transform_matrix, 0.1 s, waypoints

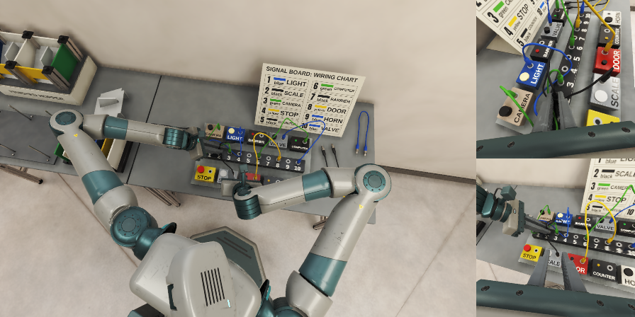R 396 102 212, 44 42 -80, 47 -86 -19, 28. L 495 249 70, 42 -41 -81, -71 -70 -1, 13. Base. Camera 150 -53 1157, 30 17 -94, 49 -87 0
right matrix: 0.770 0.467 0.435 0.396 0.289 -0.863 0.415 0.102 0.569 -0.194 -0.799 0.212; gripper: 0.028
left matrix: 0.562 -0.714 0.418 0.495 -0.584 -0.700 -0.411 0.249 0.586 -0.013 -0.810 0.070; gripper: 0.013
base: 0.000 0.000 0.000

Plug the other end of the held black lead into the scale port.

right matrix: 0.770 0.467 0.435 0.397 0.289 -0.863 0.415 0.102 0.569 -0.194 -0.799 0.213
left matrix: 0.577 -0.709 0.406 0.495 -0.579 -0.706 -0.409 0.249 0.576 0.001 -0.817 0.072; gripper: 0.000
base: 0.000 0.000 -0.001
